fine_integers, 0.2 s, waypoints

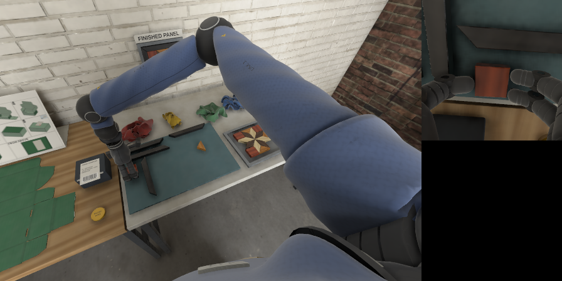R 675 184 827, 0 0 -100, -99 -14 0, 48, tips 0 -36 158, 15 35 160, -15 35 160. Camera 133 -27 1531, 63 -21 -74, -31 -95 0
67480,18442,82653,23749,-20558,-25,4776,0,-3565,15837,1517,3458,16043,-1517,3464,16010

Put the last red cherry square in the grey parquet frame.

67510,18423,82420,23749,-20574,-3,4817,0,-3557,15840,1517,3468,16033,-1517,3474,16001
